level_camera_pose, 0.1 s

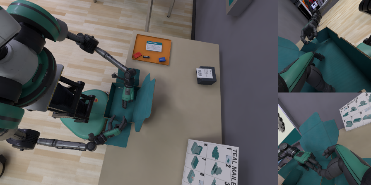R -83 889 138, 20 31 93, 98 -14 -16, 46, tips 17 19 125, 24 80 126, 7 79 126, -10 41 60, -21 40 54. L -43 961 279, 1 100 -3, 17 3 98, 96, tips 15 11 123, 24 -106 124, 6 -106 125, -10 -40 66, -21 -39 60. Base. Camera 1756, 5 94 33, 100 -5 0
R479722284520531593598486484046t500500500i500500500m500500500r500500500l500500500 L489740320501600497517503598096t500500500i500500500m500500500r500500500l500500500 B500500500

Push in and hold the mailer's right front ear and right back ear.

R480719284519526595598488484096t498471498i500525498m499526500r500500502l500499503 L489743320500600500517500599087t501497501m498505502
